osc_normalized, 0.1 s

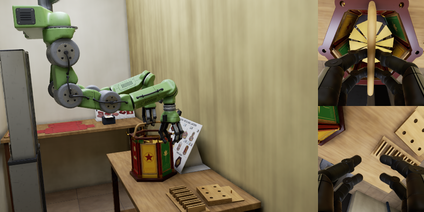R 552 -108 255, 0 0 -100, 58 -81 0, 29, tips 18 -23 146, 18 22 146, -18 23 146, -18 -23 146. L 521 157 295, 0 0 -100, 6 -100 0, 3, tips 18 10 146, 18 -10 147, -18 -10 146, -18 9 147. Base. Camera 54 -1531 642, 30 94 -14, 95 -31 -6

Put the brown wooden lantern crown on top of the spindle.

[0.000, 0.000, 0.000, 0.000, 0.000, 0.000, 0.53, 0.000, 0.000, 0.000, 0.000, 0.000, 0.000, 0.000, 0.000, 0.000, 0.000, 0.000, 0.000, -0.002, -0.001, -0.022, 0.000, 0.000, 0.000, 0.97, 0.000, 0.000, 0.000, 0.000, 0.000, 0.000, 0.000, 0.000, 0.000, 0.000, 0.000, 0.000, 0.000, 0.000, 0.000]
